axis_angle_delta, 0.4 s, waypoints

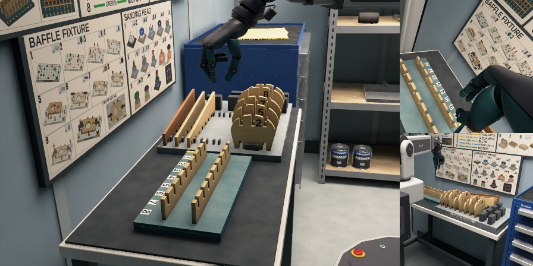R 647 202 274, 1 1 -100, 95 32 1, 21, tips 15 29 122, 23 66 123, 7 65 123, -8 31 78, -18 32 70. Base. Camera 536 1203 518, 15 -92 -36, -99 -15 -4

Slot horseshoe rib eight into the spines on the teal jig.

position: -1.1 -8.1 -0.4; rotation: -0.01 0.00 1.00 25.0; gripper: 2.1; thumb: 0.0 0.0 0.0; index: 0.0 0.0 0.0; middle: 0.0 0.0 0.0; ring: -0.1 0.0 -0.1; little: 0.0 0.0 0.0
